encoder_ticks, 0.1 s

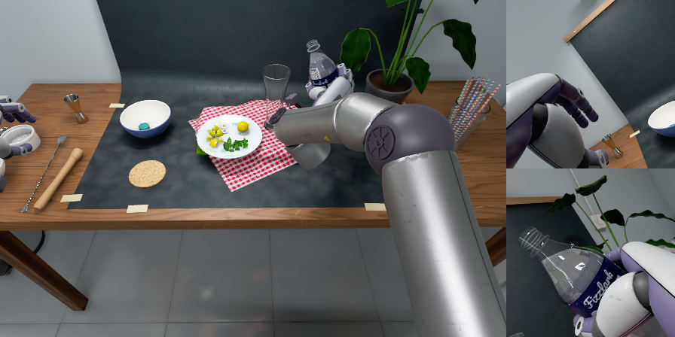R joints -19 64 75 38 -67 17, 788 -113 207, 95 22 -22, 30 -85 44, 38, tips 18 28 135, 26 85 137, 6 80 136, -15 83 133. L joints 35 12 129 -36 -47 1, 508 509 229, 66 7 -75, -74 -7 -67, 42, tips 16 -23 137, 25 -80 138, 6 -81 138, -15 -81 134. Camera 74 13 635, 67 5 -74, 7 -100 -1
1837,2772,2898,2475,1281,2244,38,18,28,135,26,85,137,6,80,136,-15,83,133,2446,2181,3514,1641,1513,2064,42,16,-23,137,25,-80,138,6,-81,138,-15,-81,134

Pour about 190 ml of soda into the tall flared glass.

1833,2771,2897,2468,1283,2141,24,20,51,129,27,68,134,5,76,135,-18,79,132,2446,2181,3514,1641,1513,2064,42,16,-23,137,25,-79,138,5,-81,138,-15,-81,134
